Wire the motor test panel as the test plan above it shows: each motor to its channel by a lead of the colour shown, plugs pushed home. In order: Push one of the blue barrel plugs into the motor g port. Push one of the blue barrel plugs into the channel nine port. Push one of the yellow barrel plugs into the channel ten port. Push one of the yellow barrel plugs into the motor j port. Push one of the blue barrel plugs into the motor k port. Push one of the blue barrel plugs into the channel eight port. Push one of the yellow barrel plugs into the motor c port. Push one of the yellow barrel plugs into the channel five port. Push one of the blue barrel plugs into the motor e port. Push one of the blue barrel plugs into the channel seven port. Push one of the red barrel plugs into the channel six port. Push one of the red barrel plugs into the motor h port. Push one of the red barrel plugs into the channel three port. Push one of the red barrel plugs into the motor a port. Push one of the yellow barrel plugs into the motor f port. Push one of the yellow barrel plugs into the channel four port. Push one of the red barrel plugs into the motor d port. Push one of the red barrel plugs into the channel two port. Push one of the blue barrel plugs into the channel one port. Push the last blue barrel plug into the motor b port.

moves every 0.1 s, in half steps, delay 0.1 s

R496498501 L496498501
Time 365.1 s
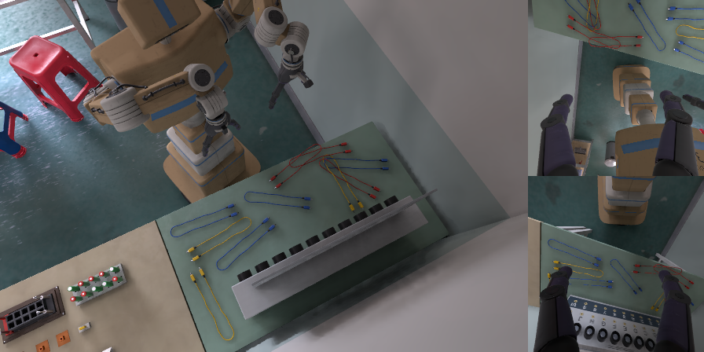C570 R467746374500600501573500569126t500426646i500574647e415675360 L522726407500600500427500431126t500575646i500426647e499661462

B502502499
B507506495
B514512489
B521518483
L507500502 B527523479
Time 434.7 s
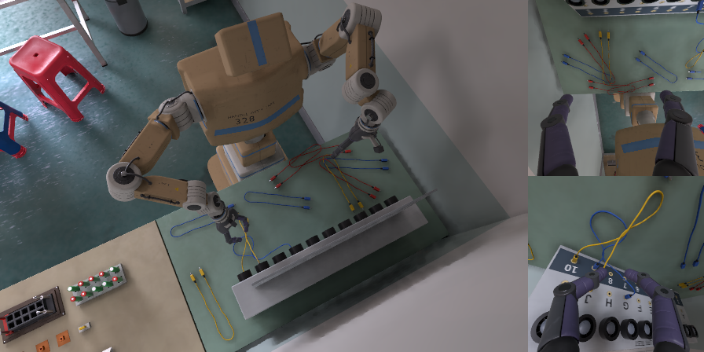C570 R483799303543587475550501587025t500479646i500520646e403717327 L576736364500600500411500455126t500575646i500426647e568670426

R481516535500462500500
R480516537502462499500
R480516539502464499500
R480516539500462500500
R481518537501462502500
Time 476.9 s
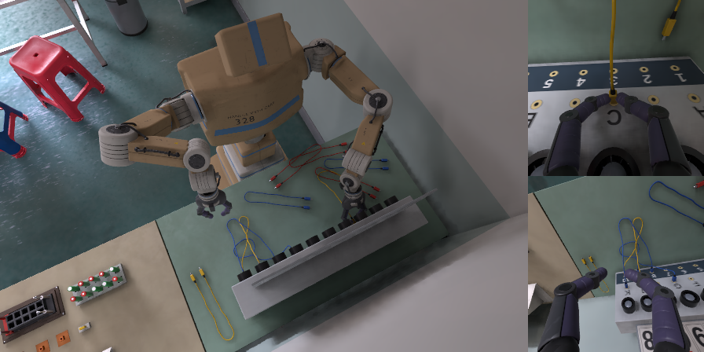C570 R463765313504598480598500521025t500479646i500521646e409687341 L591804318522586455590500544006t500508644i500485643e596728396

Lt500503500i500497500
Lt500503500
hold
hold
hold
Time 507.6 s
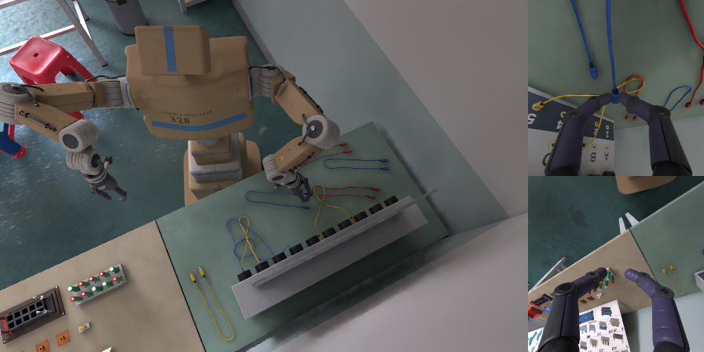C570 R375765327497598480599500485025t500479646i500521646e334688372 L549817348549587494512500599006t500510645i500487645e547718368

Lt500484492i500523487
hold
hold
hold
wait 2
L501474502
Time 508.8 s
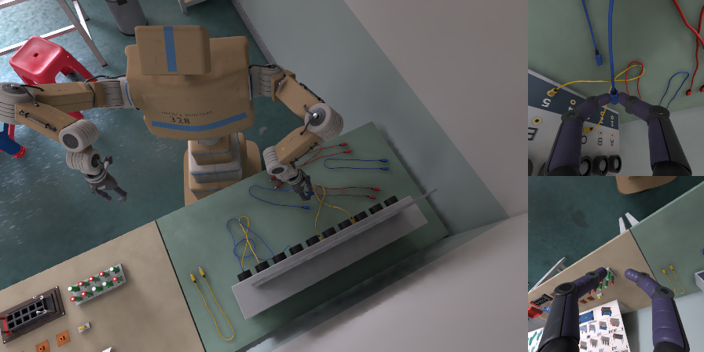C570 R375765327497598480599500485025t500479646i500521646e334688372 L549804346549587490519501598006t500509644i500486644e547707373

L507476467502536499500
L507482467500538500500
L505484467498538501500
L504484470498538501500
L504488470500538500500
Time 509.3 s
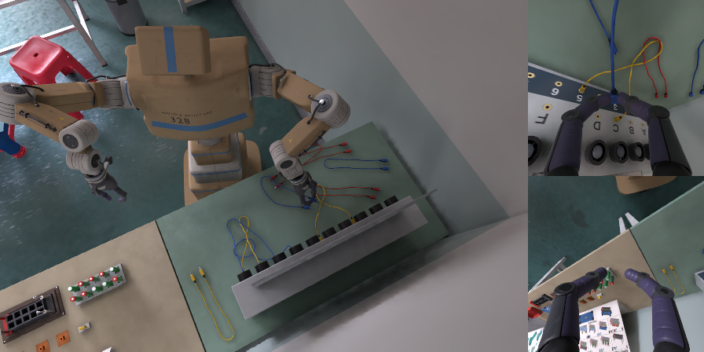C570 R375765327497598480599500485025t500479646i500521646e334688372 L550798337543587475550500586006t500509644i500486644e552703379

L505488465500538500500e538520522
L504490463500538500500e542528523
L504492463498538501500e540534522
L505498461498538501500e537540519
L509506454500536500500e533546513
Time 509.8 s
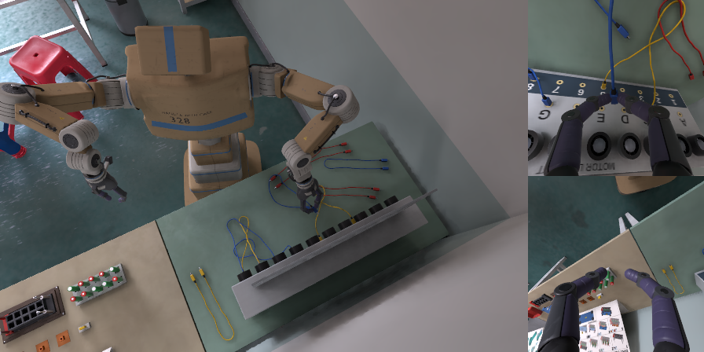C570 R375765327497598480599500485025t500479646i500521646e334688372 L551796327531587462577500564006t500509644i500486644e562708386

L517522449500526500500e523552502
L522532448498516501500e509546489
L520534455
L515528465
L507514481498502499500
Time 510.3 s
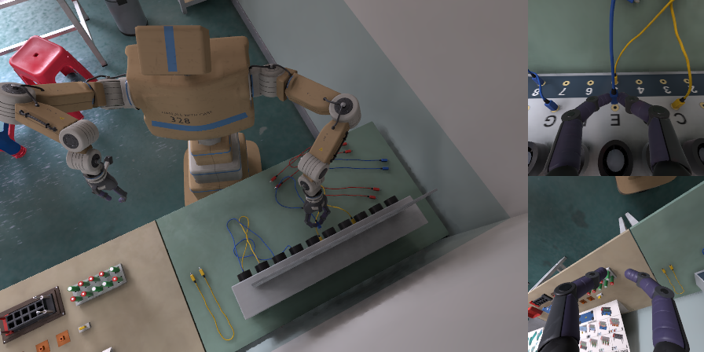C570 R375765327497598480599500485025t500479646i500521646e334688372 L556802313522587457588501547006t500509644i500487644e566719385

hold
hold
hold
hold
hold
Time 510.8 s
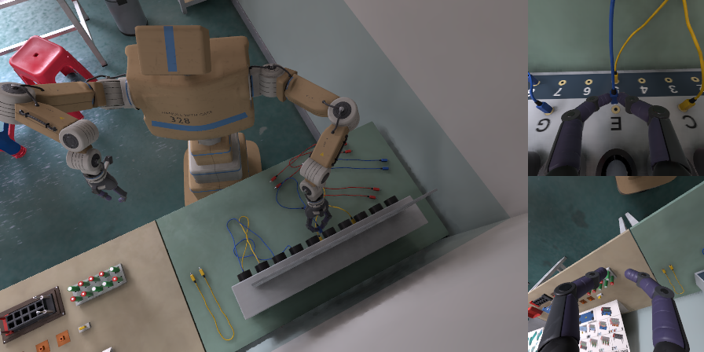C570 R375765327497598480599500485025t500479646i500521646e334688372 L557804311522587456589500546006t500509644i500487644e566720384

L496498501
hold
L497496503
hold
hold
hold
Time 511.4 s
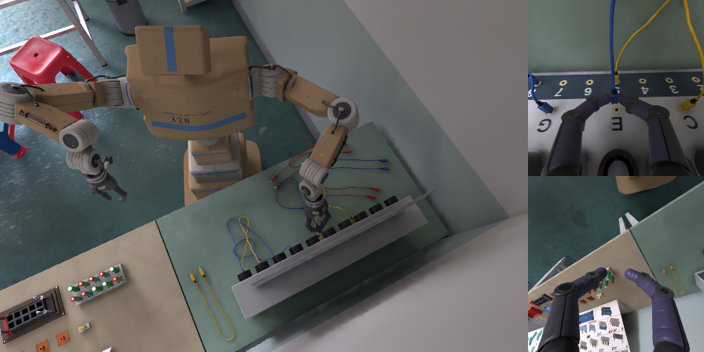C570 R375765327497598480599500485025t500479646i500521646e334688372 L557804311522587456589500546006t500509644i500487644e565720384

L507496490
L516494477502502499500
L516494475
L511496480
L508498483
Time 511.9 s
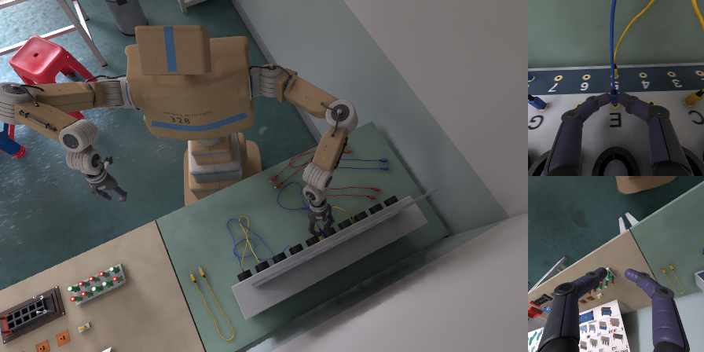C570 R375765327497598480599500485025t500479646i500521646e334688372 L560804306522587457589500545006t500509644i500487644e564721382

L508498485
L508498483e493512490
L510500483e495518489
L508500485
hold
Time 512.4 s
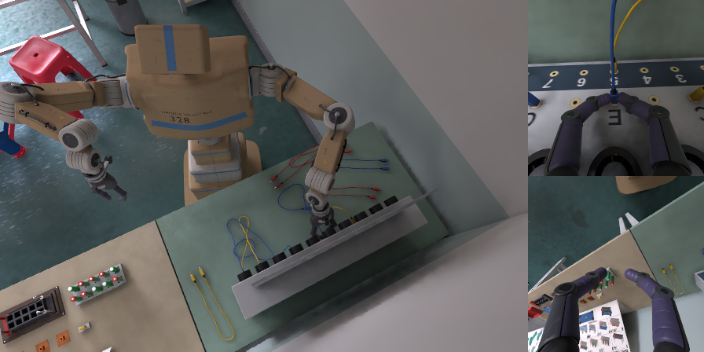C570 R375765327497598480599500485025t500479646i500521646e334688372 L561804303522588457589500545006t500509644i500487644e563723380

L503498495
L501498498
L501498498
hold
hold
Lt500492496i500512495
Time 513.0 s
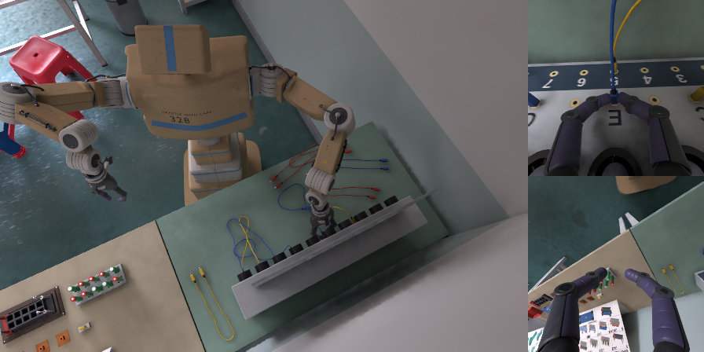C570 R375765327497598480599500485025t500479646i500521646e334688372 L561804303522587457589500545006t500509644i500487644e563723380

Lt500499500i500501500
Lt500502500i500498500
Lt500504500i500496500
hold
hold
Lt500505501i500500501
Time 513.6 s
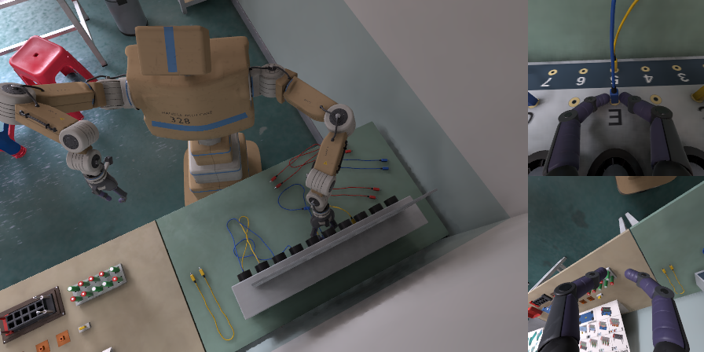C570 R375765326497598480599500485025t500479646i500521646e334688372 L562805302522587457589500545013t500513645i500483644e563723380

Lt500506501i500499502
Lt500506501i500498502
hold
L495488510
L490470522i500499501
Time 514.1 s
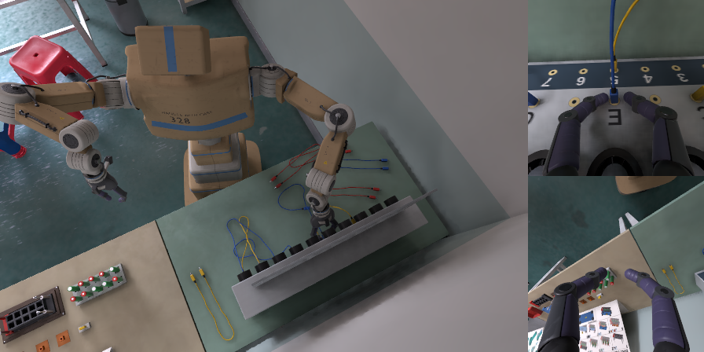C570 R375765327497598480599500485025t500479646i500521646e334688372 L562805302522587456589500545022t500520646i500481646e563723380

L481458541
L470454563500498500500t500501500
L467462572500490500500
L469474565500478500500
L475486551502470499500e479472485
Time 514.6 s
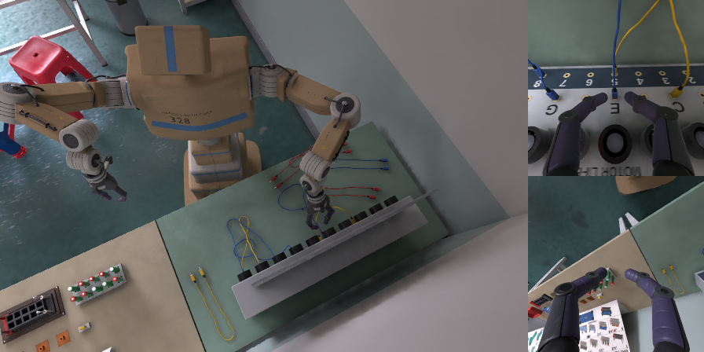C570 R375765327497598480599500485025t500479646i500521646e334688372 L556796314523587456588500548024t500521646i500480647e567719387

L480494539502464501500e465466473
L486498531502462499500e460468468
L488500531502462499500e457472467
L492500523500470500500e463480473
L496500514
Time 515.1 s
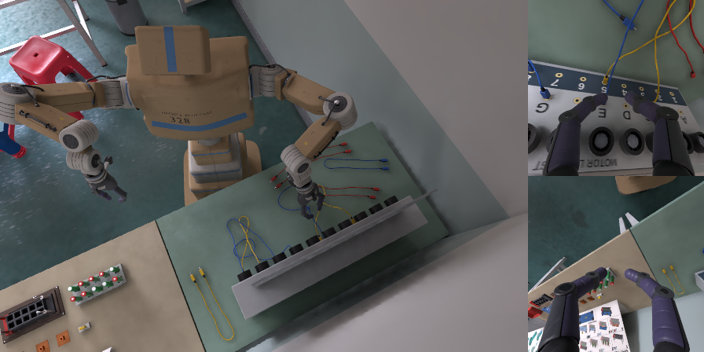C570 R375765327497598480599500485025t500479646i500521646e334688372 L551794324536587466569500572025t500521646i500480647e560711382

hold
hold
hold
hold
L493504512500484500500t500496500i500505500e476492482
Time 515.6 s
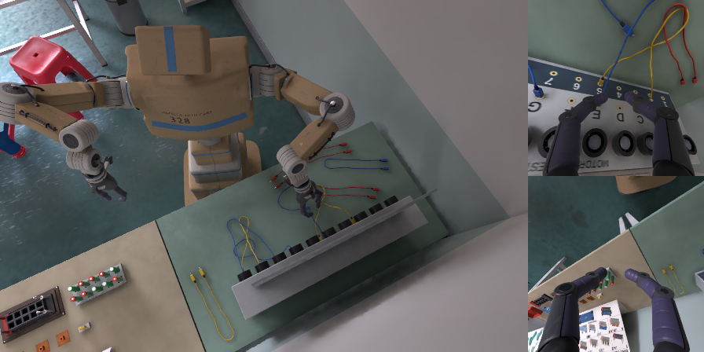C570 R375765327497598480599500485025t500479646i500521646e334688372 L551795326537587468564501576025t500521646i500480647e558710381

L488510524500468500500e458484470
L487512527499464498500t500496500i500505500e451484468
L489514528502464499500t500496500i500505500e454492470
L491518527502464499500t500496500i500505500e461502472
L491522527500464500500t500496500i500505500e467512472
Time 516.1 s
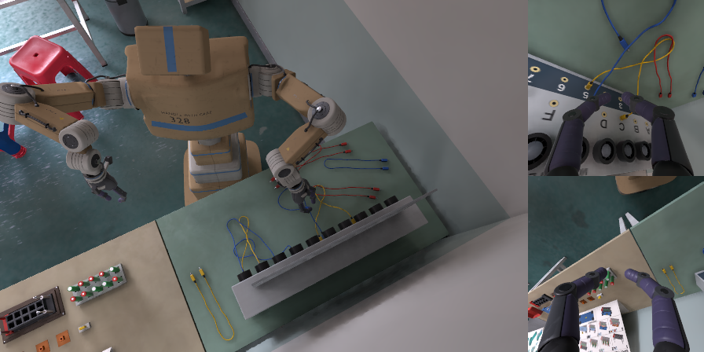C570 R375765327497598480599500485025t500479646i500521646e334688372 L548798332545587480541500591013t500516646i500486647e549707375

L491532527500464500500t500496500i500506500e466520470
L493544525500466500500t500496501i500506500e468528470
L493562519500474500500t500496501i500506500
L496574514500484500500t500495500
L498566509i500501499
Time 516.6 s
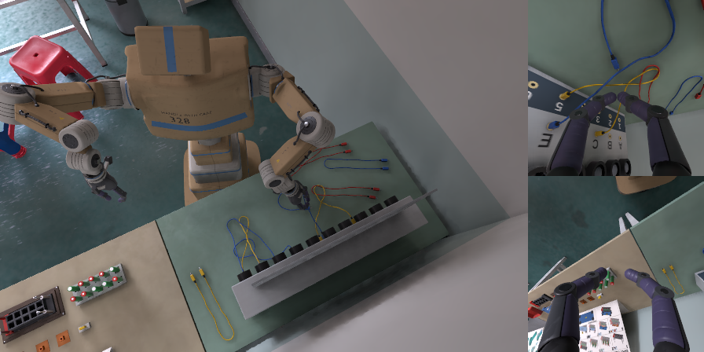C570 R375765327497598480599500485025t500479646i500521646e334688372 L546811338550587494513500599000t500510647i500494647e542713367

L500550506t500492496i500512494
L501526504t500483491i500526485
Lt500475484i500537474
Lt500473483i500538472
hold
Lt500474484
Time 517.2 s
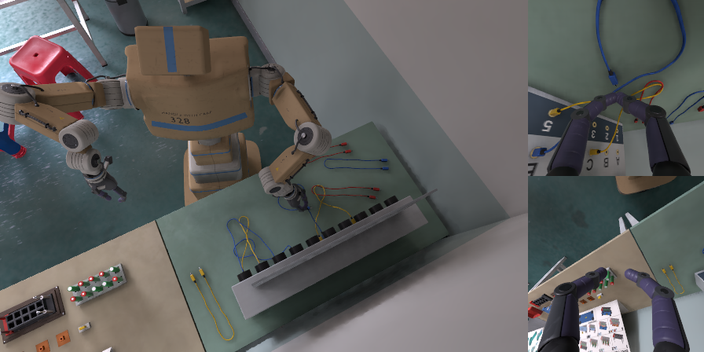C570 R375765327497598480599500485025t500479646i500521646e334688372 L546821338550587494512500599000t500506645i500496646e540721364

hold
hold
L501498504
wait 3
Lt500478486i500534476
Lt500492494i500516490
Lt500509500i500492499
Lt500515501i500484501
hold
Li500488502
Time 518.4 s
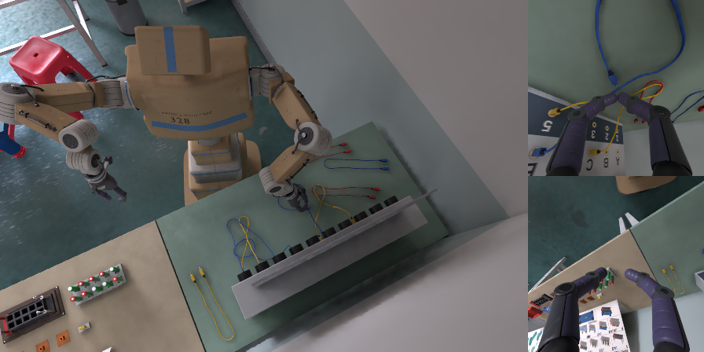C570 R375765327497598480599500485025t500479646i500521646e334688372 L547821338550587494512500599005t500513645i500492645e541721364

hold
hold
L502502499500492500500
L503512497500480500500
L503520497500472500500
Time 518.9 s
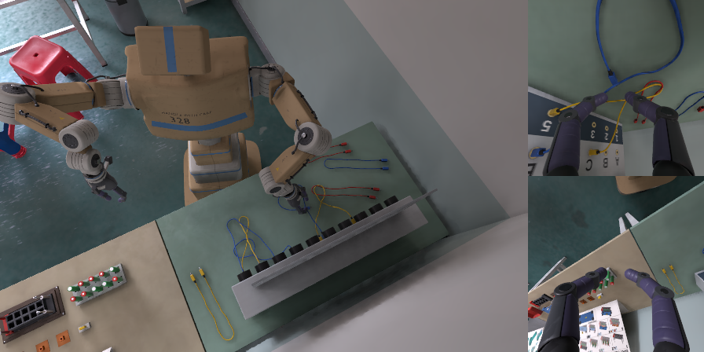C570 R375765327497598480599500485025t500479646i500521646e334688372 L547821338550587495510500600025t500521646i500480647e540722364

L505528496498466501500
L507534496498472501500
L506540498500484500500
L502532501500494500500
L501516502
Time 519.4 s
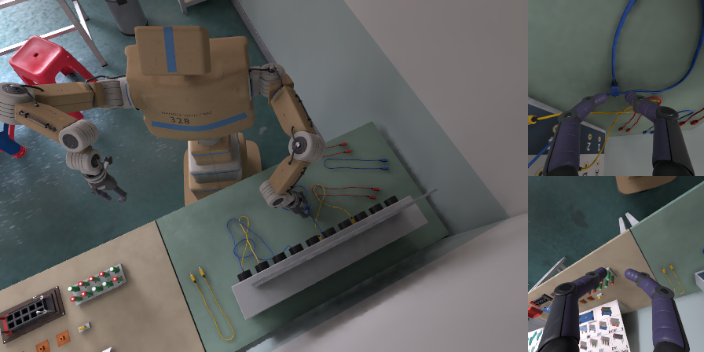C570 R375765327497598480599500485025t500479646i500521646e334688372 L548829337549587507486500599025t500521646i500479647e537731361

hold
hold
hold
Li500499501
Lt500502501
Lt500497501i500503501
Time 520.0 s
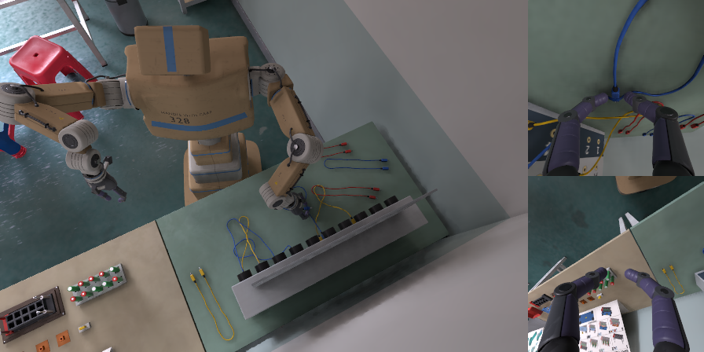C570 R375765327497598480599500485025t500479646i500521646e334688372 L548831337550586507485500599023t500520645i500480646e536732360

L500506506t500496501
Lt500496500i500504501
Lt500494500i500499500
Lt500494500
L499504504
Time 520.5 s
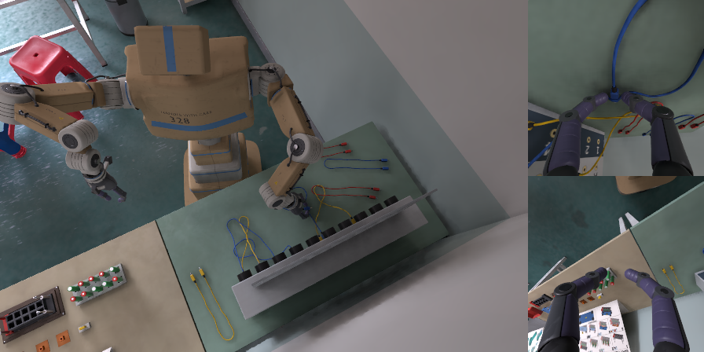C570 R375765327497598480599500485025t500479646i500521646e334688372 L548831337550586507485500599019t500515646i500480647e536732360

L499502502t500499499i500501500
Lt500489495i500517495
L501502502t500479489i500532486
L501500504t500473484i500541477
L500490506500500500500t500477486i500539477e498492499
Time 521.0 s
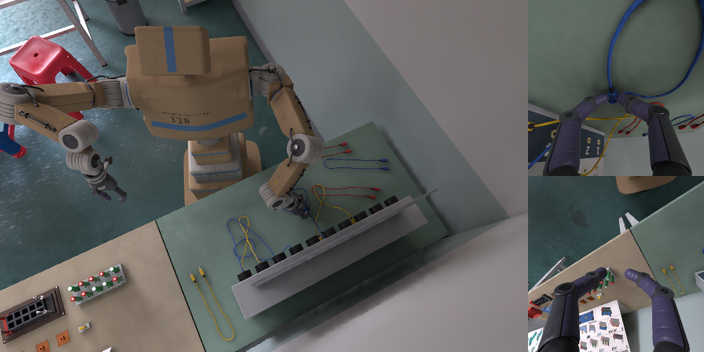C570 R375765326497598480599500485025t500479646i500521646e334688372 L548831336549587507485500599008t500507644i500482646e536732360

L498476507e494480500
L499460504
L501442504t500479488
L501442504
L499454504
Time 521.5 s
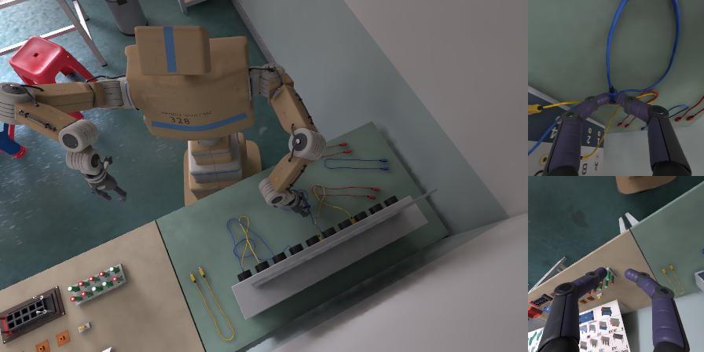C570 R375765327497598480599500485025t500479646i500521646e334688372 L548822337549587507485501599006t500506643i500484645e537726361

L499472502t500478487i500537478
L501486502
hold
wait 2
Lt500484491i500520492
Lt500482490i500522489
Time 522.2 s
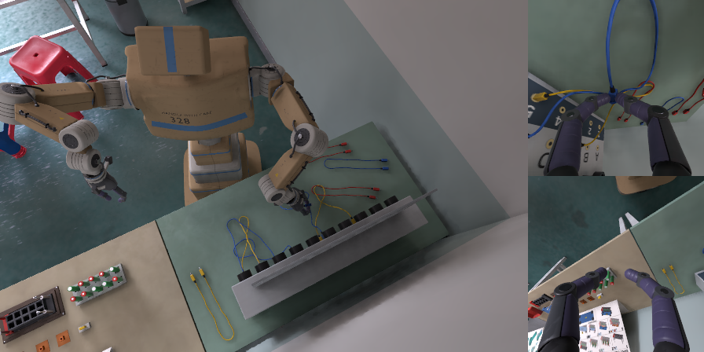C570 R375765327497598480599500485025t500479646i500521646e334688372 L548817337549587507485500599006t500507644i500484645e538722363

Li500523489
Lt500483490i500523489
Lt500484491i500523490
Li500522490
Li500522491
hold
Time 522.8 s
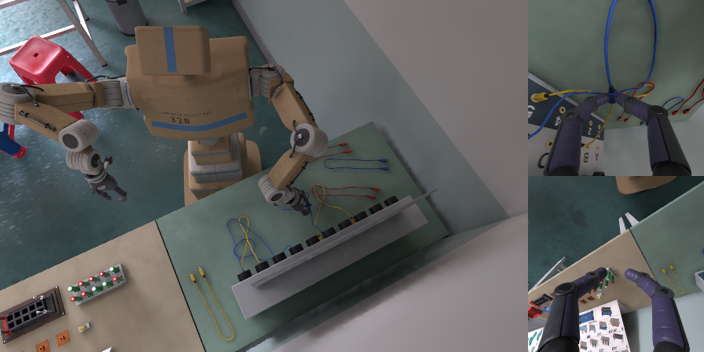C570 R375765327497598480599500485025t500479646i500521646e334688372 L548817337549587507485500599006t500506643i500483646e538722363

hold
L503476503
L503450503e496458509
L501428502500504500500e494438516
L498418499500512500500e495438520
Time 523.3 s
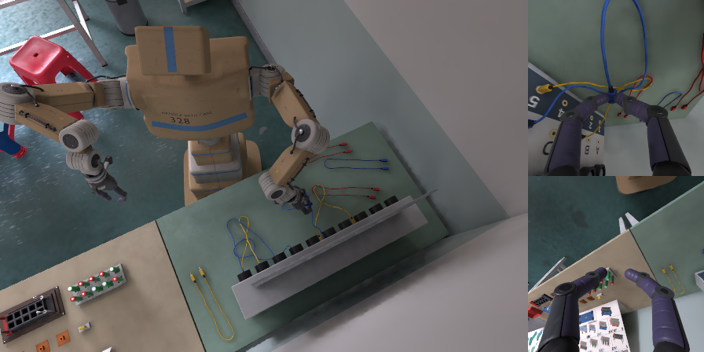C570 R375765327497598480599500485025t500479646i500521646e334688372 L548811337549587507486500599006t500505643i500482646e538717364

L494430493501522502500e500450521
L490454488501530502500
L489472482502536501500
L488482481501538502500
L486488481501538502500
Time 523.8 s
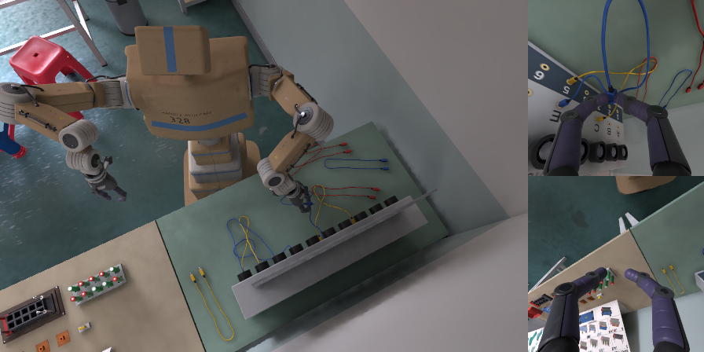C570 R375765327497598480599500485025t500479646i500521646e334688372 L546797333548587495511500599006t500505643i500482647e539705369

L487492483500536500500
L489494484500536500500
L489494484501538502500
L489494484501538502500
L489494482499538502500
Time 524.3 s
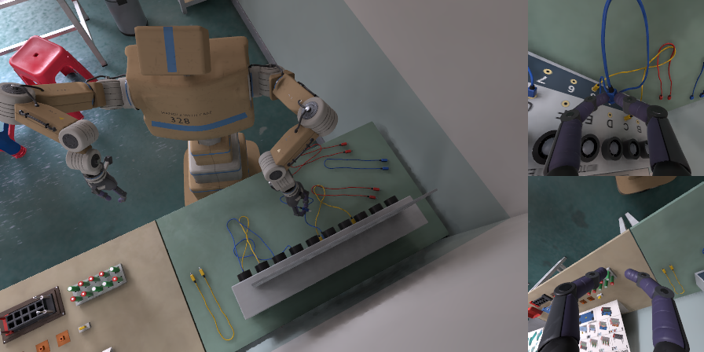C570 R375765327497598480599500485025t500479646i500521646e334688372 L542796328543588479544499590006t500505643i500482647e541703372

L488494481499536502500
L488494481501536502500
L491494482502538501500e529510513
L491494482501540502500e537522512
L493500481501538502500e539528512
